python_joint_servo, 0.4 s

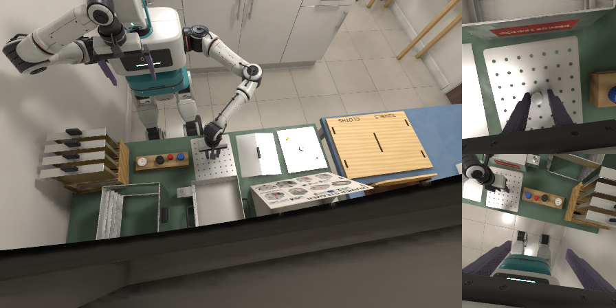R joints 129 16 -72 89 -49 115 -91, 302 -42 397, 0 0 -100, 0 -100 0, 128. L joints 90 39 -98 90 90 -82 48, 505 206 16, 0 0 -100, -4 -100 0, 40. Torso joints 258. Base. Camera 923 122 1056, -36 16 -92, 23 97 8
right.servo_j([2.253, 0.282, -1.253, 1.556, -0.851, 2.000, -1.590])
right.gripper.move(0.128)
left.servo_j([1.569, 0.688, -1.719, 1.568, 1.574, -1.423, 0.837])
left.gripper.move(0.040)
torso.move(0.258)
base.move(0.000, 0.000, 0.000)

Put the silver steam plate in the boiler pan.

left.servo_j([1.570, 0.688, -1.718, 1.568, 1.574, -1.424, 0.836])
left.gripper.move(0.000)
